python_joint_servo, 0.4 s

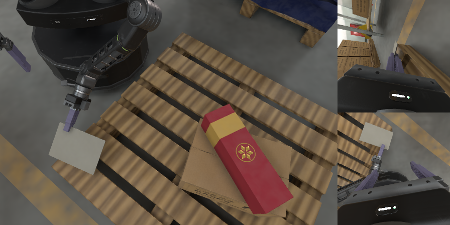R joints -18 19 -7 103 -19 64 20, 489 -162 523, 0 0 -100, 0 -100 0, 110. L joints 21 90 27 102 -17 -51 -148, 569 -97 215, 75 -49 -45, -38 24 -89, 1. Torso joints 79. Camera 962 255 1050, -44 8 -90, 15 99 2
right.servo_j([-0.315, 0.327, -0.130, 1.793, -0.338, 1.116, 0.353])
right.gripper.move(0.110)
left.servo_j([0.366, 1.571, 0.465, 1.785, -0.296, -0.887, -2.576])
left.gripper.move(0.001)
torso.move(0.079)

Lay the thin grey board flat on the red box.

right.servo_j([-0.315, 0.328, -0.131, 1.794, -0.338, 1.114, 0.354])
left.servo_j([0.444, 1.455, 0.484, 1.879, -0.281, -0.947, -2.571])
left.gripper.move(0.000)
